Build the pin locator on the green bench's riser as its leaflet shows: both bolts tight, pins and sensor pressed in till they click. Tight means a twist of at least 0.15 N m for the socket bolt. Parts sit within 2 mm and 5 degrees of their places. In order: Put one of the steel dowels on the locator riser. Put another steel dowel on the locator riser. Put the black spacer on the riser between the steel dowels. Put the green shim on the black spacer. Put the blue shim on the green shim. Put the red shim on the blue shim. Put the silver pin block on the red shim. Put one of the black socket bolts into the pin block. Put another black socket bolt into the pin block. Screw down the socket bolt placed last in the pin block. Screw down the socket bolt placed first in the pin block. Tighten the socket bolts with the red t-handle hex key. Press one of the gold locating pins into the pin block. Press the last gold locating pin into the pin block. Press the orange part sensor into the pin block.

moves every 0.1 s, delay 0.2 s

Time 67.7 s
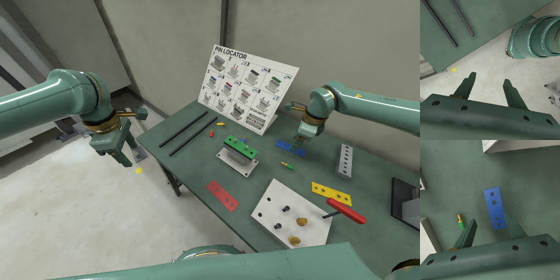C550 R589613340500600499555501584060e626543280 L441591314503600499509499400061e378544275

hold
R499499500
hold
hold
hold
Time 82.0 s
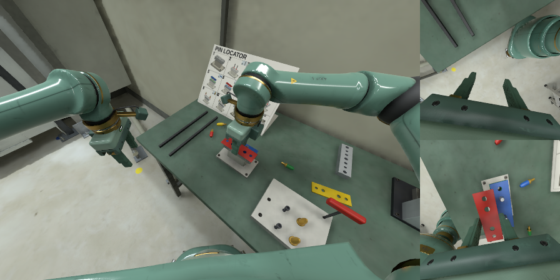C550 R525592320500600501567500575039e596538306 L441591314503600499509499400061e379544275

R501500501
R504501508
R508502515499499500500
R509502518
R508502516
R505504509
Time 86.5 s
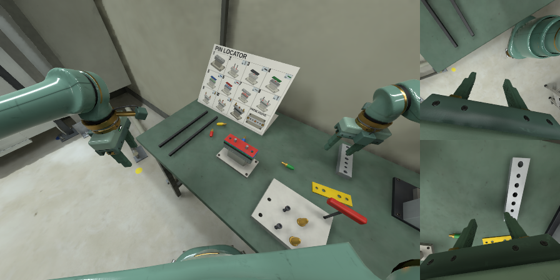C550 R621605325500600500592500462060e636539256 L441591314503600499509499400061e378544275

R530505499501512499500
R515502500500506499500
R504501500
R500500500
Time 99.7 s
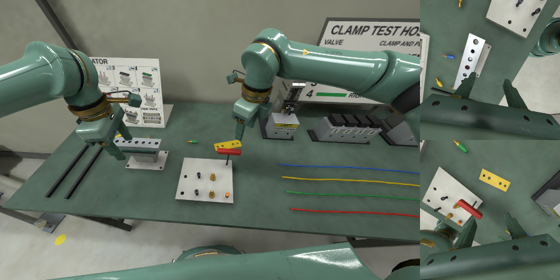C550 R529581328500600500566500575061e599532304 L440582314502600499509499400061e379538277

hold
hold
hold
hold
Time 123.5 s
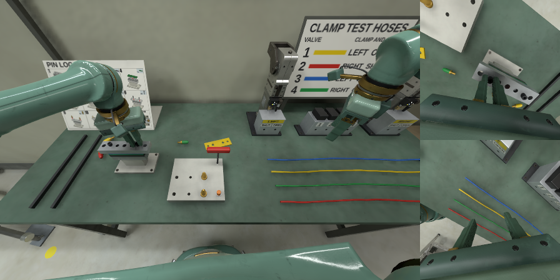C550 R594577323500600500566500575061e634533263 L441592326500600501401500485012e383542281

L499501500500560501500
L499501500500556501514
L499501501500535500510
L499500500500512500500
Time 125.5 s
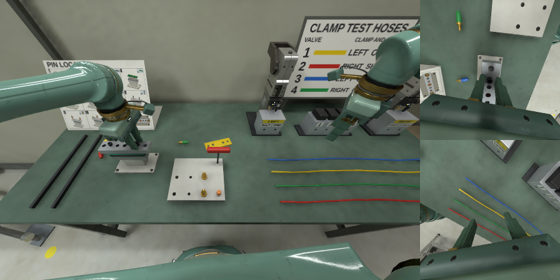C550 R594577323500600500566500575061e634533263 L441593326500600501508501400022e384532281

L500500500500439500500
L500499500500440500500
L500499500500440499500
L500499500501440499500
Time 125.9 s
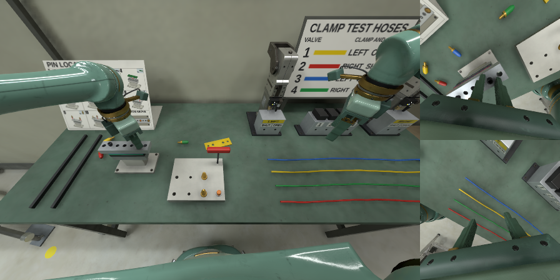C550 R594577323500600500566500575061e634533263 L441593326499600500583501444022e385527281

L500500500501440500500
L500500500500440500500
L500499500500440500500
L500499500500440500500
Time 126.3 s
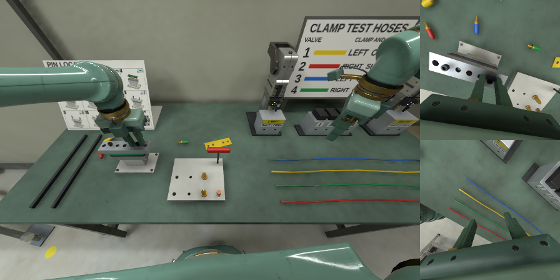C550 R594577323500600500566500575061e634532263 L441593326500600500595500530022e386521282

L500499499500440500500
L499499499501444500500
L499499500501465500500
hold
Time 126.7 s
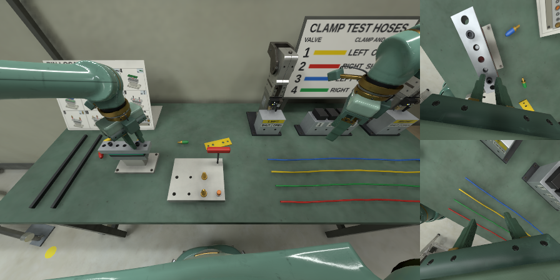C550 R594577323500600500566500575061e634532263 L441593326499600500538500592022e388515281

hold
hold
L500500499500500500478
hold
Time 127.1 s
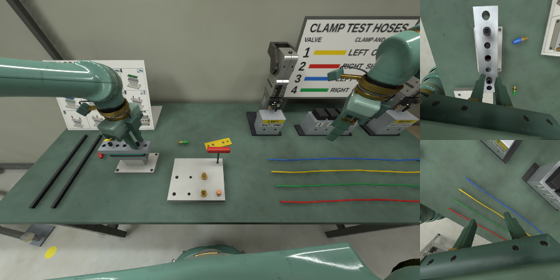C550 R594577323500600500566500575061e634533263 L441592326500600500528500596022e389514281

hold
hold
L501500500500514500500
L501500500500537500500
L501500500500554499500
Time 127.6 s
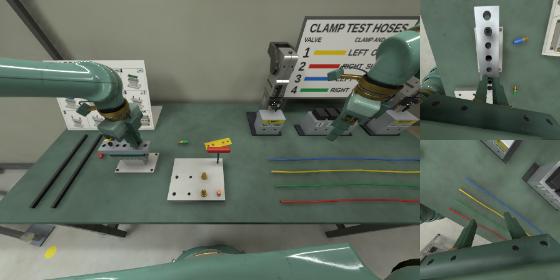C550 R594577323500600500566500575061e634532263 L441593326499600500528500596012e389514281

L501500500500560499500
L501500500500560500500
L501500499500561500500
L501500499500561500500
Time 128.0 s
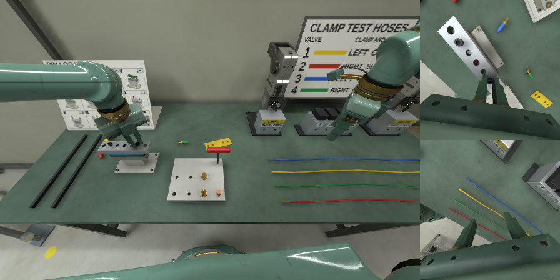C550 R594577323500600500566500575061e634532263 L441593326500600500583500556012e387519281

L501500499499560500500
L501500499499560500500
L500500498500560500500
L500500498500560500500
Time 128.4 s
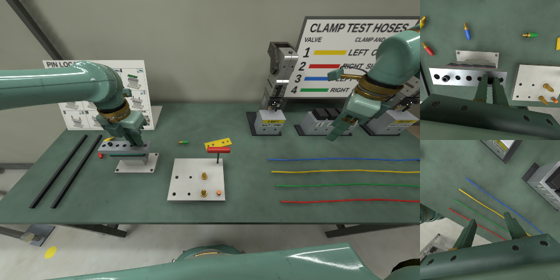C550 R594577323500600500566500575061e634532263 L441593326500600500595500470012e385526281

L500500498500560500500
L499500498500561500500
L499500498499560501500
L499500499499560501500
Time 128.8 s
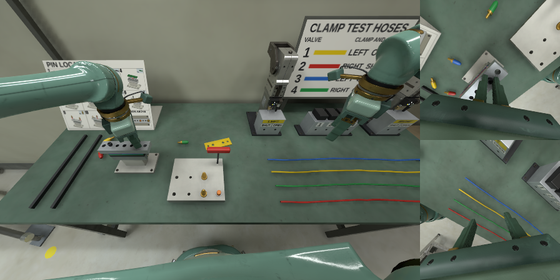C550 R594577323500600500566500575061e634532263 L441593326500600501526501403012e383533281

L499500499500560500500
L498500499500560500500
L498500499500560500500
L498500500500560501500
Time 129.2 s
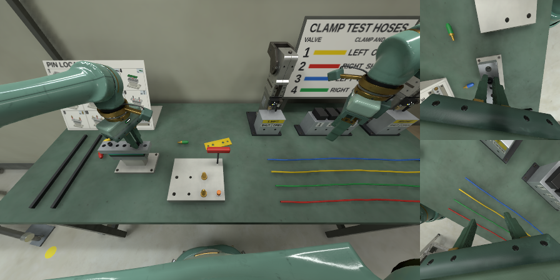C550 R594577323500600500566500575061e634533263 L441593326500600500440500420012e383539281

L498500500500560501500
L498500500500560500500
L498500501500560500500
L498500501500560501500
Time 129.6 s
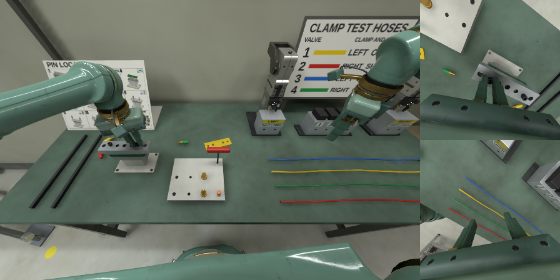C550 R594577323500600500566500575061e634532263 L441593326500600500401500485012e384543281

L499500501500560501500
L499500501500546500514
L499500501500523500510
hold
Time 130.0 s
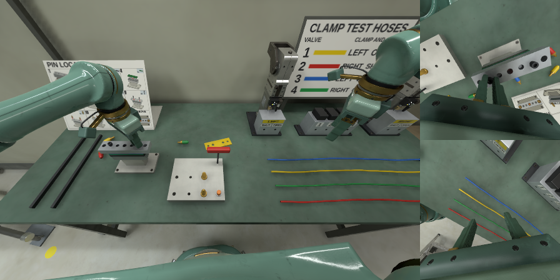C550 R594577323500600500566500575061e634533263 L441593326500600500433500574012e385550281

hold
L500499499501486500500
L500499499501463500500
L500500499500446500500
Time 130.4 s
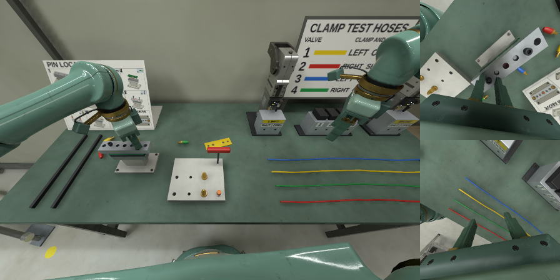C550 R594577323500600500566500575061e634533263 L441593326500600500440500580022e385550281

L500500499500440500500
L499499499500439500500
L499499499501440500500
L500499499501440500500
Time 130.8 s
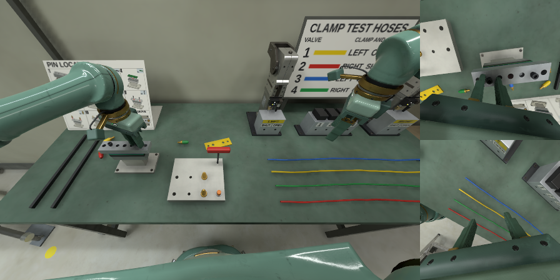C550 R594577323500600500566500575061e634533263 L441593326500600500401500514022e384544281

L501499499500440500500
L501499499500440500500
L501500499500440500500
L501500499501440500500
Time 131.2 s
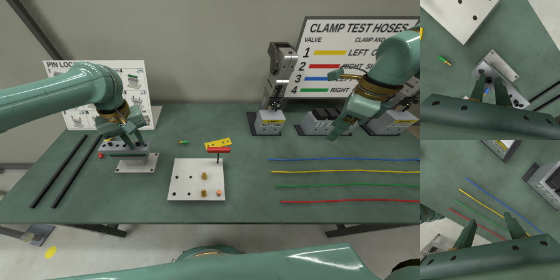C550 R594577323500600500566500575061e634532263 L441593326500600500420500440022e383539281

L500499500501440500500
L500499500500440499500
L501499500500440499500
L501500500500440500500
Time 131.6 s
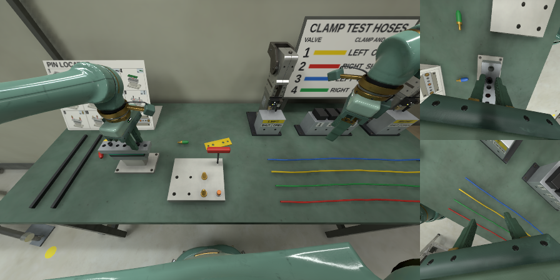C550 R594577323500600500566500575061e634532263 L441593326499600501508501400022e384532281

L500499500500440500500
L500499500500441500500
L500499500500441500500
L500500500500440500500
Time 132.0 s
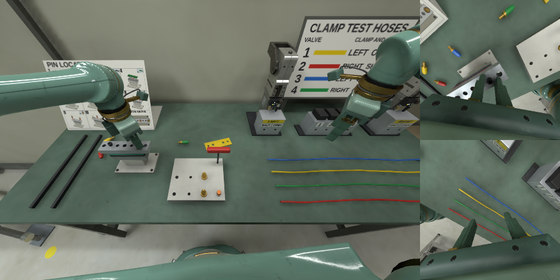C550 R594577323500600500566500575061e634532263 L441593326500600500583500444022e385527281

L500500500501440500500
L500499500501440500500e504483500
L500499499500440500500
L499499500500440499500
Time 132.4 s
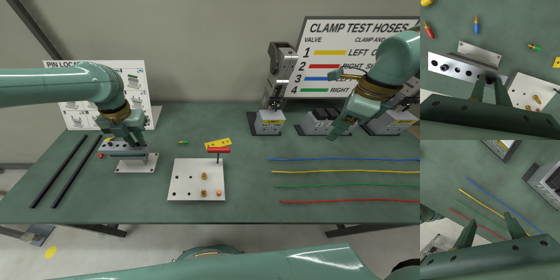C550 R594577323500600500566500575061e634533263 L441593326499600500598500519022e386522282

L499499500501440500500
L499499500500453500500
L500499499500478500500
L500500499500494500500
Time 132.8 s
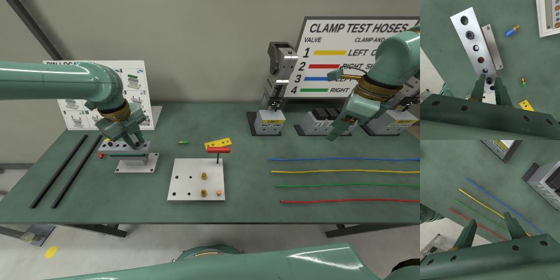C550 R594577323500600500566500575061e634533263 L441593326499600500538500592022e389514282

hold
hold
L500499500500501500478
hold
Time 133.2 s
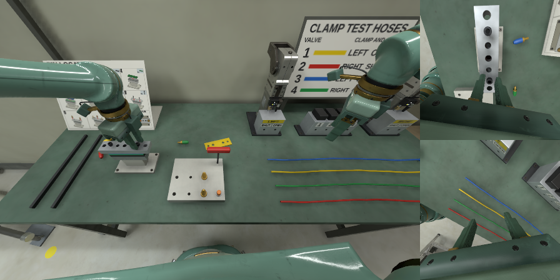C550 R594577323500600500566500575061e634533263 L441593326500600500527500596022e389514282

hold
hold
L501500500501513500500
L501500500500537500500
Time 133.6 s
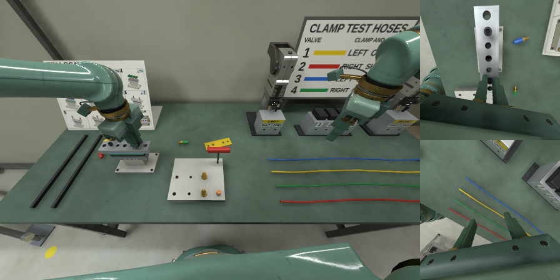C550 R594577323500600500566500575061e634533264 L441593326500600500528500596012e389514282

L501500500500554500500
L501500500500560499500
L501500500500561499500
L501500499500561500500
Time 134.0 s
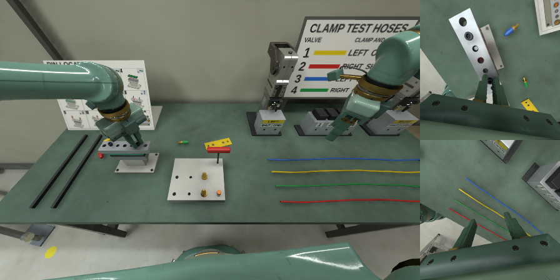C550 R594577323500600500566500575061e634533263 L441593326499600500568500574012e387517282

L501500499500561500500
L501500499499560500500
L500500498499559500500
L500500498500559500500
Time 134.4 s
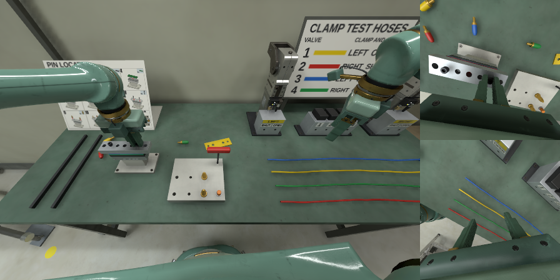C550 R594577323500600500566500575061e634533263 L441593326500600501600500492012e385524281

L500500498500560500500
L499500498500560500500
L499500498500560500500
L499500498500560501500
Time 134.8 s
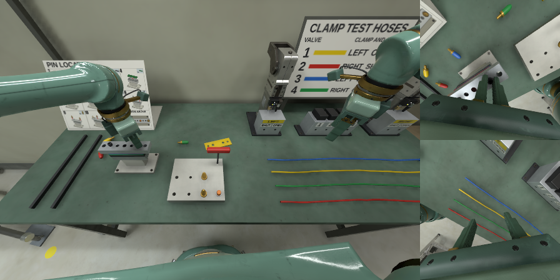C550 R594577323500600500566500575061e634532263 L441593326500600500546500411012e384532281

L498500499500560501500
L498500499500560501500
L498500499500560501500
L498500499500560501500
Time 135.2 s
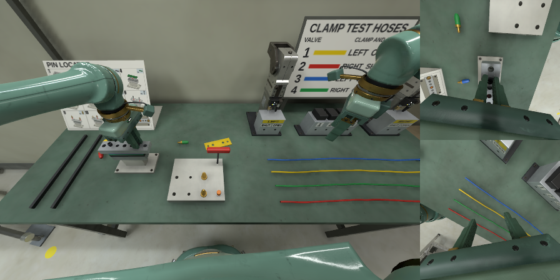C550 R594577323500600500566500575061e634533263 L441593326500600501470501405012e383536281

L498500500499560501500
L498500500499560501500
L498500500500560500500
L498500501500560500500
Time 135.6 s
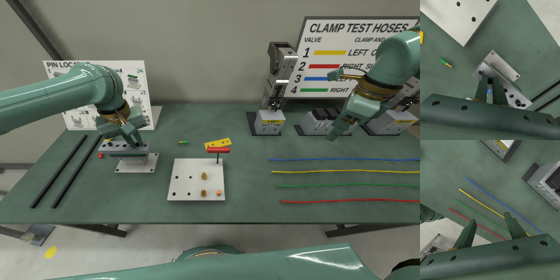C550 R594577323500600500566500575061e634533263 L441593326500600500403500475012e384543281

L498500501500560500500
L499500501500560500500
L499500501500546500514
L499500501501522500510
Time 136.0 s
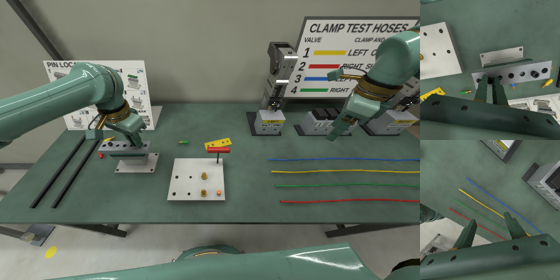C550 R594577323500600500566500575061e634533264 L441593326500600500414500550012e384548281

L500500500500506500500
hold
L500499499500487500500
L500500499501463500500
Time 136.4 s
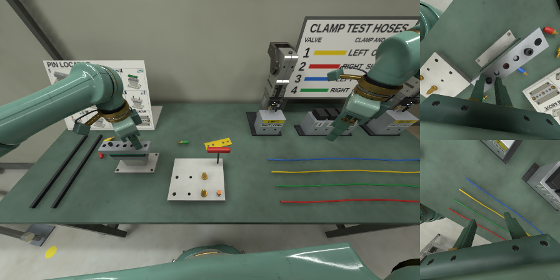C550 R594577323500600500566500575061e634533263 L441593326500600500442500582022e385550281

L500500499501446500500
L499499499500440500500
L500499499500440500500
L500499499500440500500
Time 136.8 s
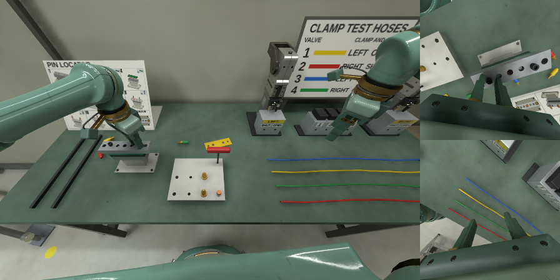C550 R594577323500600500566500575061e634533263 L441593326500600500407500536022e384545281

L500499499501440500500
L500500499501440500500
L501500499500440500500
L501499500500441500500
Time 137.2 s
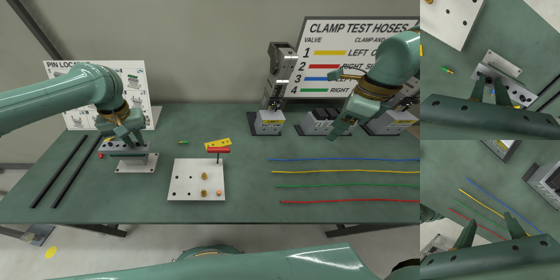C550 R594577323500600500566500575061e634533263 L441593326500600501414500449022e383539281

L501499500500441500500
L501499499501440500500
L500499499501440500500
L500500500500440499500
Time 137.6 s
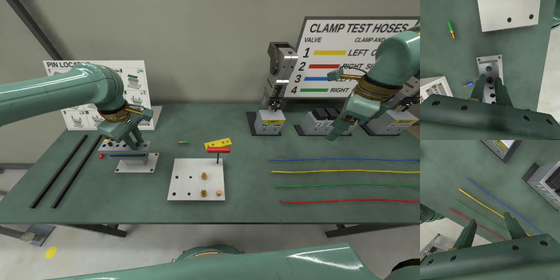C550 R594577323500600500566500575061e634533263 L441593326499600500485500401022e384534281

L500500500500440499500
L500499500500440500500
L500499500500440500500
L500499500500440500500
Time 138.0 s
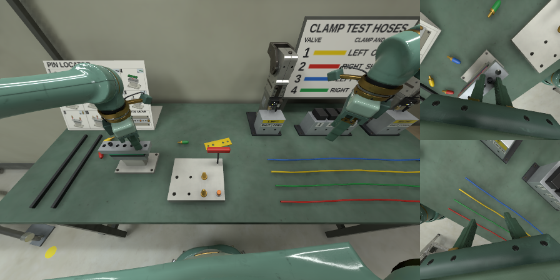C550 R594577323500600500566500575061e634533263 L441593326500600500569500427022e384528281

L500499500500440500500
L500499500500441500500
L500500500501440500500
L500500500501440500500
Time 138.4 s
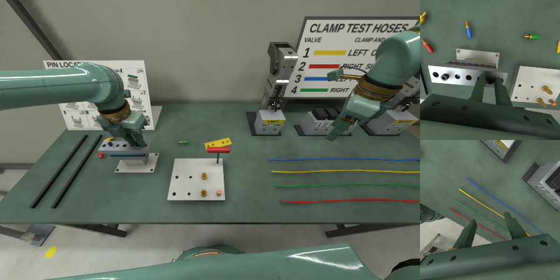C550 R594577323500600500566500575061e634533263 L441593326500600500600500497022e385524282

L500499499500440500500e506483500
L500499500500440499500
L500499500501454500500
L500499499500478500500
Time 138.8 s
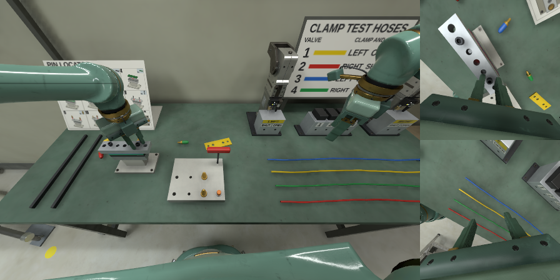C550 R594577323500600500566500575061e634533263 L441593326500600500556500583022e388515282

L500499499500494500500
hold
hold
L500500500500501500478
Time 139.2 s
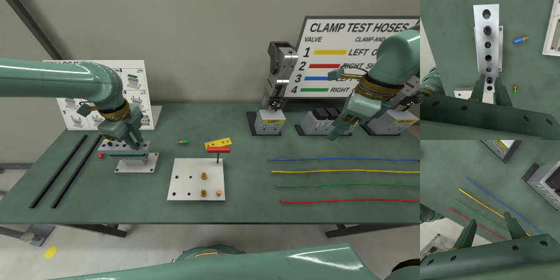C550 R594577323500600500566500575061e634532263 L441593326500600500527500596022e389514281

hold
hold
hold
L500500500500513500500
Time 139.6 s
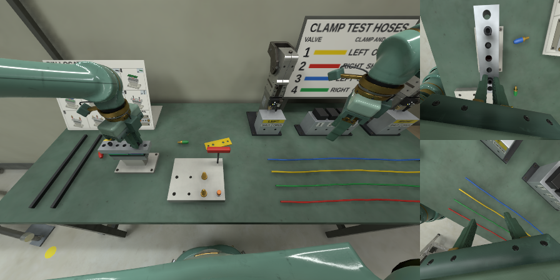C550 R594577323500600500566500575061e634532264 L441593326500600500528500596012e389514282

L500500500500537500500
L501500500500554500500
L501500500500559500500
L501500500500560499500
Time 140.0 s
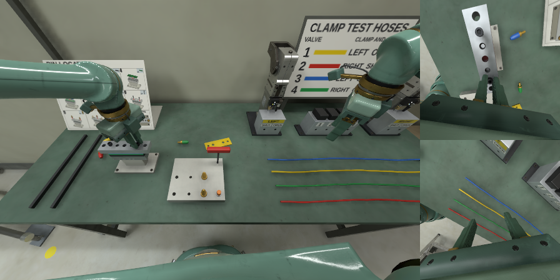C550 R594577323500600500566500575061e634532263 L441593326499600500551500586012e388516281

L501500499500560499500
L501500499500560500500
L501500499500560500500
L500500499499560500500
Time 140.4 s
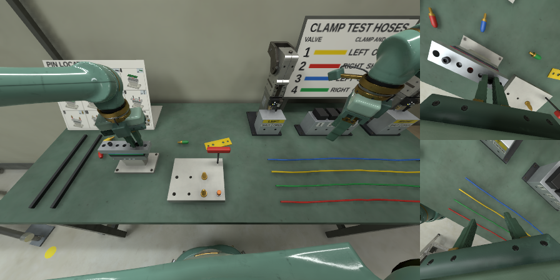C550 R594577323500600500566500575061e634532263 L441593326500600500599500515012e386522281

L500500499499561500500
L500500498500560500500
L500500498500559500500
L499500498500560500500
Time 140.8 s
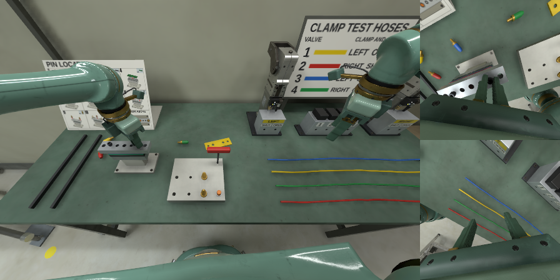C550 R594577323500600500566500575061e634532263 L441593326500600500565500424012e384530281

L499500499500561500500
L499500499500560501500
L498500499500560501500
L498500499500560501500
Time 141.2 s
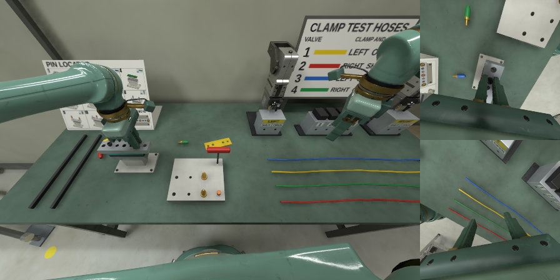C550 R594577323500600500566500575061e634532263 L441593325500600500481501402012e383536281

L498500499500559500500
L498500500499560500500
L498500500500560501500
L498500500500560501500
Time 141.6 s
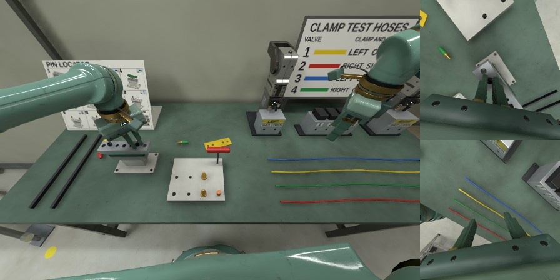C550 R594577323500600500566500575061e634532263 L441593325501600500412501453012e383542281

L498500500500560501500
L498500501500560500500
L498500501500560500500
L498500501500547500515
